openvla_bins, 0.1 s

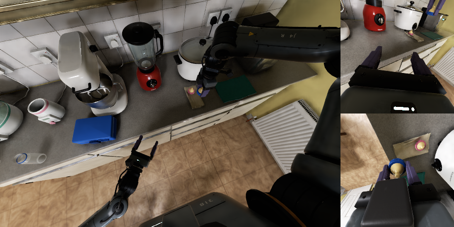R 170 -123 609, 0 38 92, -18 -91 38, 46. L -116 147 610, 34 -81 49, 94 31 -13, 80. Base. Camera 704, 0 -38 -92

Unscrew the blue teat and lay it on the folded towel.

128 128 128 128 128 128 98 128 128 128 128 128 128 220 128 124 128
